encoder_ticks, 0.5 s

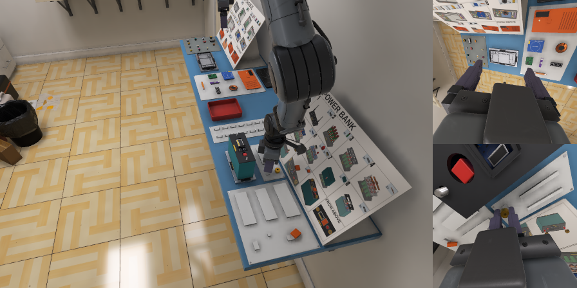R joints -15 52 -51 89 -19 -35 -60, 129 -349 868, 1 0 -100, 67 74 1, 18. L joints -24 29 -12 125 5 -90 -7, 325 330 1114, 20 30 -93, -41 -84 -35, 94. Torso joints 757. Base. Camera -316 -783 1622, 32 60 -73, 88 -48 0
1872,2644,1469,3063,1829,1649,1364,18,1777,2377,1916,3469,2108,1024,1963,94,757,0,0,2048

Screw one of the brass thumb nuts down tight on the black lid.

1836,2834,1388,3343,1876,1562,1126,0,1777,2377,1916,3470,2108,1024,1963,94,757,0,0,2048
